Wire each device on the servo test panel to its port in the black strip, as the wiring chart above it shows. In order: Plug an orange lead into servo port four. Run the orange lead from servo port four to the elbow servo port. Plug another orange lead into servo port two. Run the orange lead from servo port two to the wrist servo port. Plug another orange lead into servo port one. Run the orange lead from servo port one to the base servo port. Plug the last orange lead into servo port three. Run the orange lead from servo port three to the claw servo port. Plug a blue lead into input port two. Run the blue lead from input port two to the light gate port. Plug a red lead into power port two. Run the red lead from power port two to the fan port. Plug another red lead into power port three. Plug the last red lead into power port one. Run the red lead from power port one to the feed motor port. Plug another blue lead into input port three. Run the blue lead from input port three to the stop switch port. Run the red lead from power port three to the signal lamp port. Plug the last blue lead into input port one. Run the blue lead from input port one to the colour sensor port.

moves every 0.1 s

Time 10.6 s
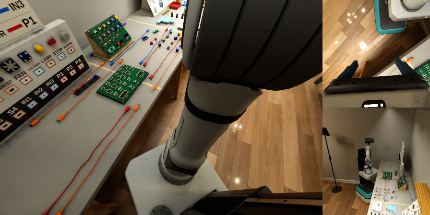C555 R538590368499600499411499454110e515512281 E473556

B509497371
B509496374
B506500378
B507496383
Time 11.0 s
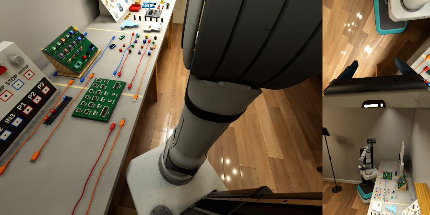C555 R539590368499600499411499454110e516511281 E473556

B507494389
B505497395
B507493402
B506494409
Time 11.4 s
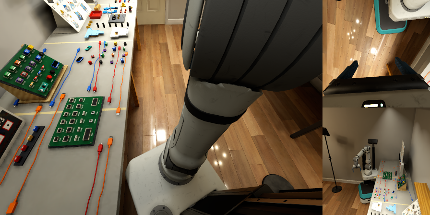C555 R539591368499600499411499454110e515512280 E473556

R498499498 B505496417
B506492425
B504494435
B501495442
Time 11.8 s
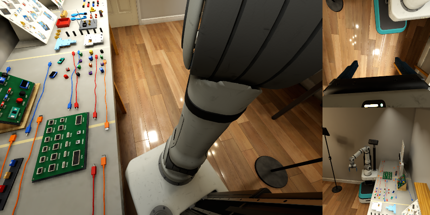C555 R538591368499600499411499454110e515512280 E473556

R500500500 B501493451
R499502501500499500500 B499494456
B499493464
B499493474
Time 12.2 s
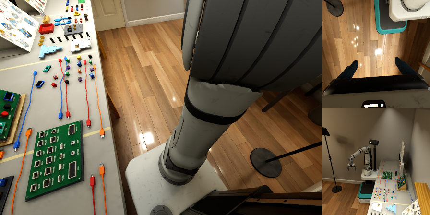C555 R538590368499600500411499453110e515511280 E473556

R500500501
hold
R499500501
R499500500
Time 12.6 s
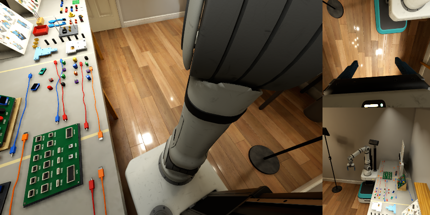C555 R538590368499600500411499453110e515511280 E473556

hold
hold
hold
B500500500
B505500500
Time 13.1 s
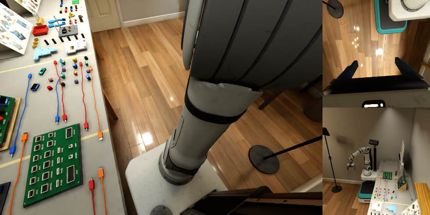C555 R538590368499600500411499453110e515511280 E473556

B513500500
B524500501
B534501503
B542501505
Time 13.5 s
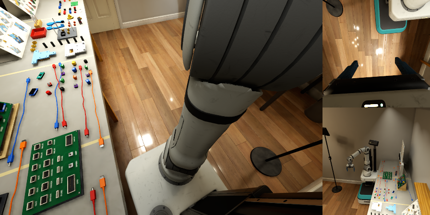C555 R538590368499600500412499453110e515511281 E473556

B549502505
B554502505
B556502505
B556502505
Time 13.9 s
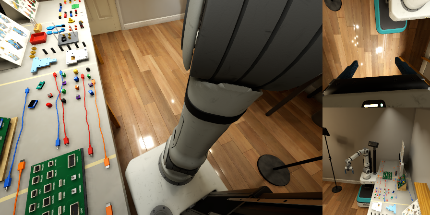C555 R538590368499600500411499453110e516511280 E473556

B554502505
B549502505
B542503505
B533503503
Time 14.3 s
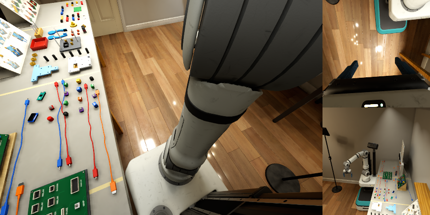C555 R538590368499600499411499453110e516512280 E473556

B522503500
B511503498
B504503501
B501503509
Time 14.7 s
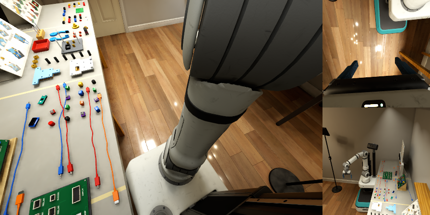C555 R538590368500600500411499453110e515511280 E473556

B499503522
B499503537
R499500500 B499504553
B500504566
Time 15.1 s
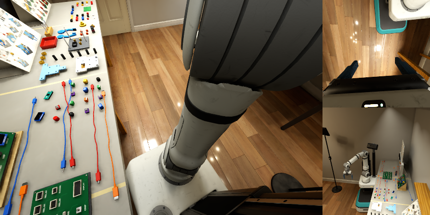C555 R538590368499600500411499453110e516511280 E473556

B500503578
B501504589
R499500500 B501503599
B500503608
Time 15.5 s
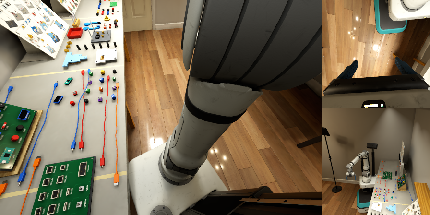C555 R538590368499600500411499453110e515512280 E473556

R499500500500499500500 B500504615
R498500500 B500503621
B500504624
B501505623
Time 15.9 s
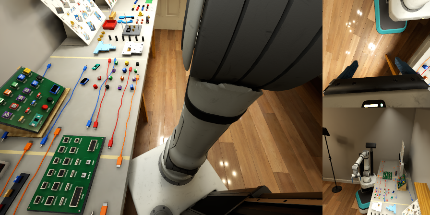C555 R537590368499600500412499453110e515512280 E473556

B498502617
B500505611
B502505604
B500502594
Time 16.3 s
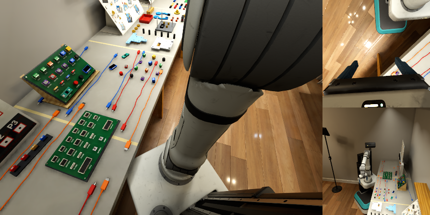C555 R538590368500600499412500453110e516511280 E473556

B502506584
R496500502 B500503572
R506500499 B500504562
R499500500 B501505549
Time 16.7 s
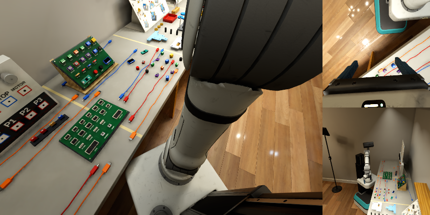C555 R537590368499600500412499453110e515512281 E473556

R499500500500501500500 B499504536
R503499499 B499505524
hold
R502500500
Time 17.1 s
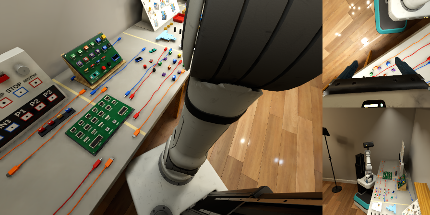C555 R538590368499600500411499453110e516511280 E473556

hold
hold
hold
hold
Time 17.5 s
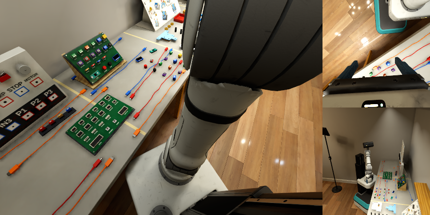C555 R538590368499600500411499453110e515511280 E473556

B500500500 E501500
E515500
E543500
E579500
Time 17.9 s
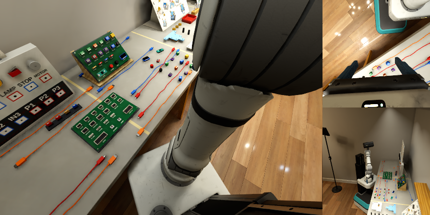C555 R545590366499600500409499458110e518511279 E476556

E611500
E630500
E633500
E618500
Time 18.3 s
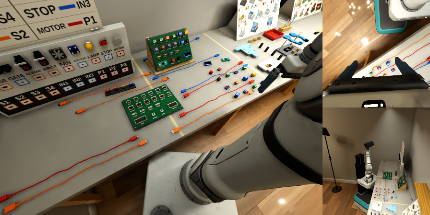C555 R601590329499600500400499505110e537511265 E503556

E588500
hold
hold
hold
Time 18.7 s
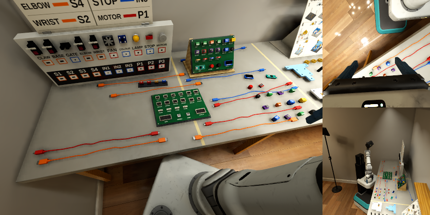C555 R625590294499600500406499535110e544511252 E521556

hold
hold
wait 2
R495492507501501500460
R489484516502503500460
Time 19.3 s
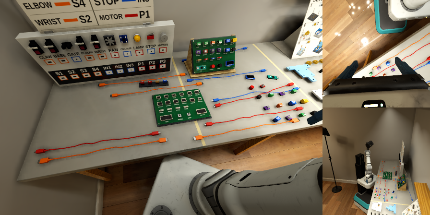C555 R624589294499600501407499536110e544511252 E521556

R480481529504505499460
R474483539505507499460
R470487545507508500460
R468492547507509500460
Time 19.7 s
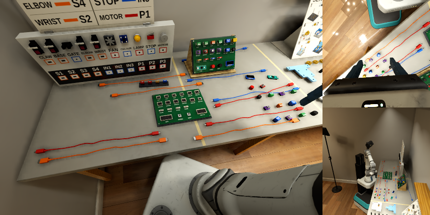C555 R615582309501600507410498544075e541512249 E521556

R466497546508509500460
R463502545509509499460
R462511540510509500468
R461518535510510500500
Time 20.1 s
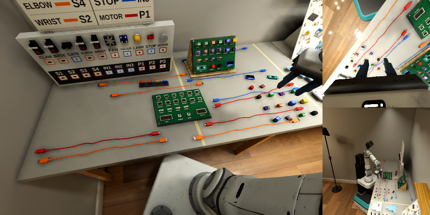C555 R600583327504598518416493555039e540512245 E521556

R458520532511510499500
R456518531511510498500
R455515532510509497500
R455511533509509496500
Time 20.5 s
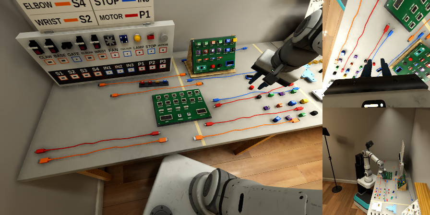C555 R583591339510595530425488565025e540512240 E521556

R455508533509509495500
R456507533509508495500
R457506533508508495500
R457505532507508495500
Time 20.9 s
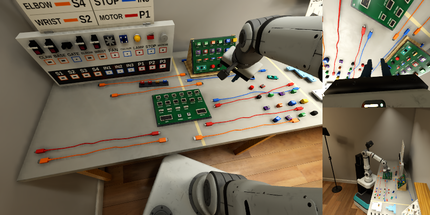C555 R567593351520591537431486571025e544512242 E521556

R456504533507508495500
R456504533507508494500
R456505534507508494500
R456506534506508494500
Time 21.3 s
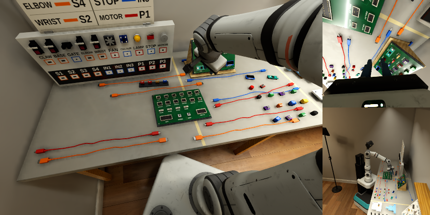C555 R549595364533585542439485578025e545512256 E521556

R456507533506508494500
R456508533506508493500
R457511532505507493500
R460514531504507493500
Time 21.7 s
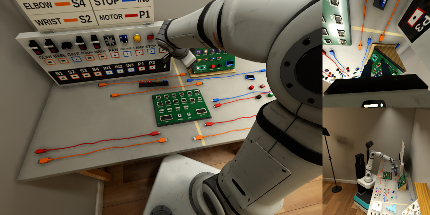C555 R529599379547576544447485584025e535515276 E521556

R470517523503505495500
R482516514503503497500
R501499500499501499500
R499502501499501499500
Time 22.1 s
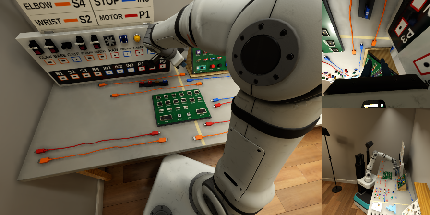C555 R524601384551574544450484585025e530518283 E521556

R499501500
hold
hold
R505491494500501498500
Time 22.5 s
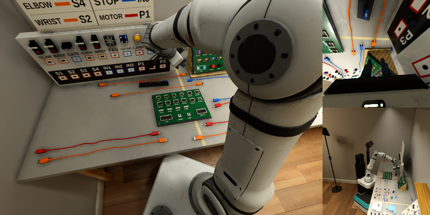C555 R523601384552574543450485585025e530518283 E521556

R511484486500502497500
R521485473500503495500
R528492463500503494500
R528499458499501497500
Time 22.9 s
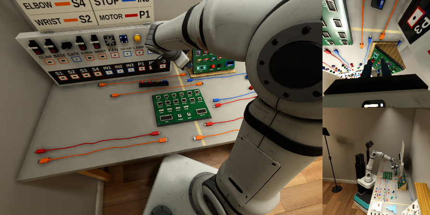C555 R531597374558570542452487587025e534515275 E521556

R521502461497497501500
R503504482495494505500
R484504506493494506500
R471508526494496505500
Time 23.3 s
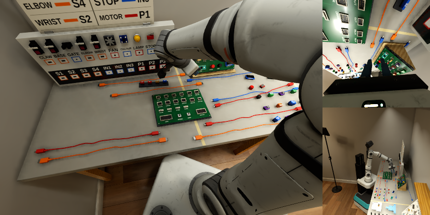C555 R533598366552575541447490585025e538513267 E521556

R468512532496497503500
R477517525498499502500
R488519514
R497512505
